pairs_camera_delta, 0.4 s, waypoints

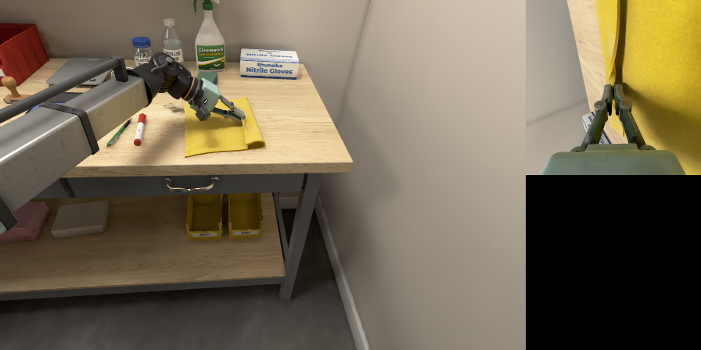R -68 -166 822, 77 34 55, -60 67 43, 3. Base. Camera 1357, 6 -75 -66

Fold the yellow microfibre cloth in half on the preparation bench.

position x=-3 y=+1 z=+0 rotation rx=+0.1 ry=+0.6 rz=-0.5 grip=-3 | base forward=+0 left=+0 turn_left=+0.0
